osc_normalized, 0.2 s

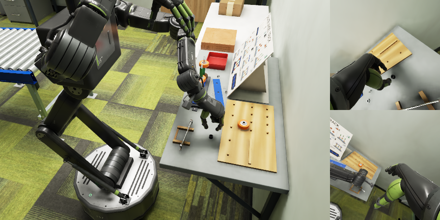R 405 -136 1281, 0 0 -100, 100 0 0, 96, tips 15 -12 123, 21 106 124, 4 106 125, -13 107 122, -28 104 102. L 554 -83 863, 0 0 -100, -100 0 0, 15, tips 15 -26 124, 16 -69 126, 6 -43 74, -9 -40 66, -21 -39 60. Base. Camera 595 -816 1599, -22 71 -67, 96 27 -3

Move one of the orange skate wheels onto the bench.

[0.000, 0.000, 0.000, 0.000, 0.000, 0.000, -1.00, 0.000, 0.000, 0.000, 0.000, 0.000, 0.000, 0.000, 0.000, 0.000, 0.000, 0.000, 0.000, 0.000, 0.000, 0.000, 0.003, 0.005, -0.001, 0.000, 0.000, 0.000, 0.68, 0.000, 0.000, 0.000, 0.000, 0.000, 0.000, 0.000, 0.000, 0.000, 0.000, 0.000, 0.000, 0.000, 0.000, 0.000, 0.000, 0.000, 0.000]
